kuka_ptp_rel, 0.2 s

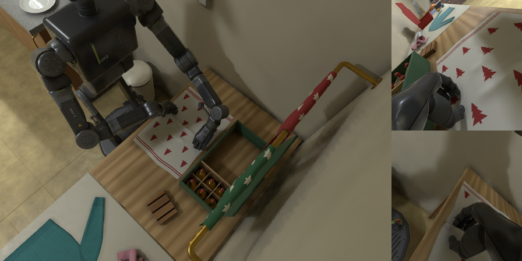R joints 31 16 -76 96 46 -54 -22, 266 99 774, 1 0 -100, 0 100 0, 24, tips 16 32 121, 21 70 124, 4 74 124, -12 74 122, -28 76 110. L joints 41 12 -34 49 67 -73 -81, 509 102 774, 0 0 -100, -1 100 0, 26, tips 16 -32 121, 21 -71 124, 4 -75 124, -13 -75 122, -28 -77 109. Torso joints 380. Base. Camera 778 -359 2052, -23 35 -91, 74 67 7

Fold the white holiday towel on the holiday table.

R: PTP_REL {A1 -0.02, A2 -0.04, A3 -0.02, A4 -0.07, A5 -0.03, A6 0.04, A7 -0.01}
R: GRIP(0.0)
R: SET_thumb({thumb_x -0.9, thumb_y -10.0, thumb_z 2.5})
R: SET_index({index_x 0.0, index_y 3.1, index_z 0.3})
R: SET_middle({middle_x 0.1, middle_y -0.1, middle_z 0.8})
R: SET_ring({ring_x 0.0, ring_y -1.4, ring_z 0.1})
R: SET_little({little_x 0.0, little_y -2.0, little_z 0.0})
L: PTP_REL {A1 0.02, A2 -0.08, A3 -0.01, A4 -0.16, A5 -0.02, A6 0.08, A7 -0.07}
L: GRIP(0.0)
L: SET_thumb({thumb_x -1.1, thumb_y 9.9, thumb_z 2.5})
L: SET_index({index_x 0.0, index_y -2.5, index_z 0.7})
L: SET_middle({middle_x 0.0, middle_y 1.1, middle_z 0.9})
L: SET_ring({ring_x 0.0, ring_y 3.0, ring_z 0.0})
L: SET_little({little_x -0.1, little_y 2.4, little_z 0.0})
